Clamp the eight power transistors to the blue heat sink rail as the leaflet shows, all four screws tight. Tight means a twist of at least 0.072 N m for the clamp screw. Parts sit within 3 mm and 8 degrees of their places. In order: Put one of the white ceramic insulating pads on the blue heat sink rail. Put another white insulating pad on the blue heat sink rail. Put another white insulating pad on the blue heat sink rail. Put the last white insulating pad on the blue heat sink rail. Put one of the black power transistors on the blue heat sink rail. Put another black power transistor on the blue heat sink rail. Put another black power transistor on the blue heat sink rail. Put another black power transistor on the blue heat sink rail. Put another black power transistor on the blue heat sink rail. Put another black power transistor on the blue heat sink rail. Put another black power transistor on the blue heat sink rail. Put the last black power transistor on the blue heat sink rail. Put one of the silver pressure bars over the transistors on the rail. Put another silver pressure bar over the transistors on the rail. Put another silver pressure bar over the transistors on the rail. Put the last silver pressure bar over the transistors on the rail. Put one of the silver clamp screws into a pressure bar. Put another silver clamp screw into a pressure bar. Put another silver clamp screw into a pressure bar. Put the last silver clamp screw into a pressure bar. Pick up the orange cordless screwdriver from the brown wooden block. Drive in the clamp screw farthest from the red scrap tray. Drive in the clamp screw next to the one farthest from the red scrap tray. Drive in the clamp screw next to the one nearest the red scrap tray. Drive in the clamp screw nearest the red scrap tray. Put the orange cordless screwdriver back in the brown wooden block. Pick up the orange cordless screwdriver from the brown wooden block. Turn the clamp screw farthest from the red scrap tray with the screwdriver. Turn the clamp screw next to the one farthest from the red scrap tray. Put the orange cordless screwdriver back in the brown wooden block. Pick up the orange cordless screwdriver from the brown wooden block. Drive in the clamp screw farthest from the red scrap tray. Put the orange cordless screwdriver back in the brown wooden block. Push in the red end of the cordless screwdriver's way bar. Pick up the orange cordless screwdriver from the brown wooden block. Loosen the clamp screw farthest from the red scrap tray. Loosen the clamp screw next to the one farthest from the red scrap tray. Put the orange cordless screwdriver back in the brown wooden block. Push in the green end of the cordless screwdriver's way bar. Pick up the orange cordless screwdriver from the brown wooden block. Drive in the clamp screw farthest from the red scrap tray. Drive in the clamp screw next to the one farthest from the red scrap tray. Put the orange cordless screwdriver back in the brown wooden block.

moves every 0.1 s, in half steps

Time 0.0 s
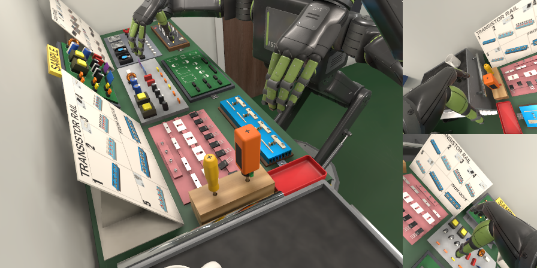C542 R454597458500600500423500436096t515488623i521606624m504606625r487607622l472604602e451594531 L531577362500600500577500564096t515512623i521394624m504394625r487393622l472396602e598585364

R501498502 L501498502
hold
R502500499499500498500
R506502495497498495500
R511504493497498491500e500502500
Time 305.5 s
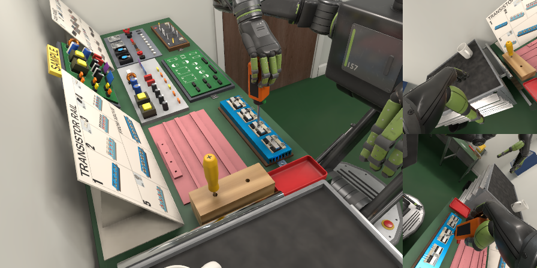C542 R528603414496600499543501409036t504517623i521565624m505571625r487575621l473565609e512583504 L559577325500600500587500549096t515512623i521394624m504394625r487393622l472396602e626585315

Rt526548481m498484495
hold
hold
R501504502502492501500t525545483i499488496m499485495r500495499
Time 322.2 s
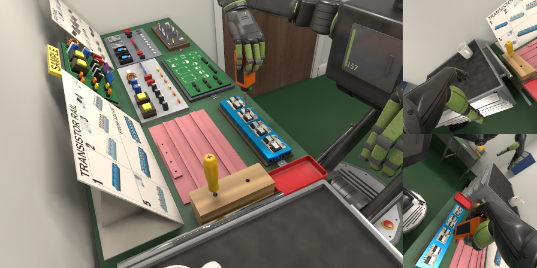C542 R520603430495600497542500409036t507518624i522566625m505571626r488574622l473564609e516587519 L559577325500600500587500549096t515512623i521394624m504394625r487393622l472396602e626585315

Rt523547481i498483495
hold
hold
hold
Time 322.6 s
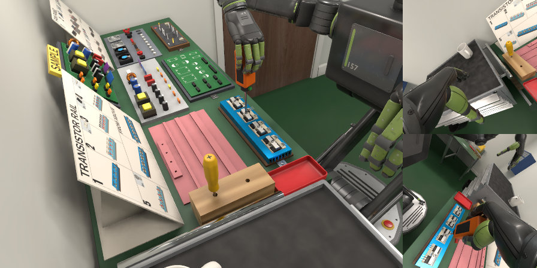C542 R520603430495600497542500409036t511518624i522567625m505571626r487573621l473564609e516587519 L559577325500600500587500549096t515512623i521394624m504394625r487393622l472396602e626585315

hold
Rt519547481i498480494m499484495r500494499
R499510502501500498500t519540485i498484495m498486495r500495499e503498505
R499504504501490498500t516532491i499488497m498488497r500496499
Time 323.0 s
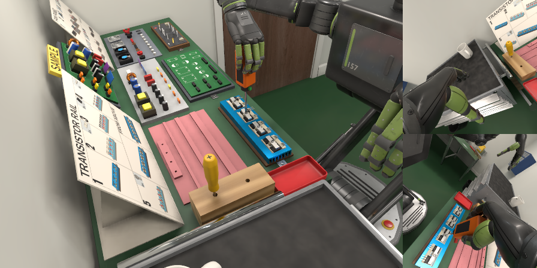C542 R520603430495600497544500410037t513518624i521568625m504571626r487572621l473564609e516587519 L559577325500600500587500549096t515512623i521394624m504394625r487393622l472396602e626585315

R501500504502482501500t512525495i499491498m499491498r500497499
R501500504500478500500t509520496i499492498m500492498r500498500
R503502505500478500500t506517497i499493498
R503502505500478500500t504515497m501493498
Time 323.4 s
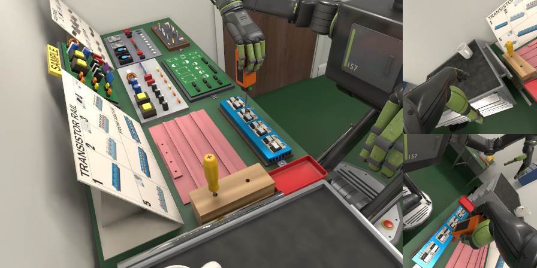C542 R520603430495600496559500419037t519519625i520570626m503571626r487571621l473564609e515587516 L559577325500600500587500549096t515512623i521394624m504394625r487393622l472396602e626585315

R503502505500482500500t502513498i500493498m501494498
Rt500512499i500493499r501499500
Rt498511499m500496499
Rt497510498i500494499
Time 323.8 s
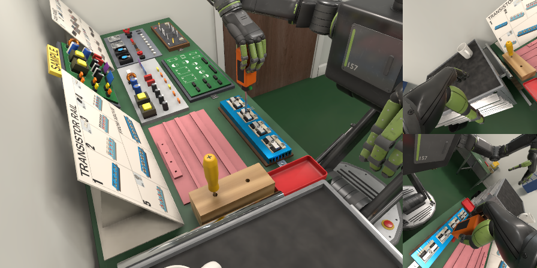C542 R520603431496600496565500424037t521518625i520571626m503570626r487570621l473564609e514588515 L559577325500600500587500549096t515512623i521394624m504394625r487393622l472396602e626585315

Rt497510498
Rt498520496i500490498m500494499r500498500
R502500501t500534490i500483496m501490497r500497499
R502498501t502545482i500477492m501487495r500495499
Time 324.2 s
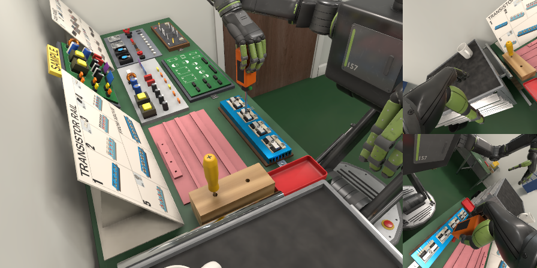C542 R520603431496600496565500424036t519519625i520570626m503570626r487570622l473564609e514588515 L559577325500600500587500549096t515512623i521394624m504394625r487393622l472396602e626585315

R502496501i500476492m501486495
R502488501t501543483r501494499
R504478501i500475492
R500468513500504500500t500543483
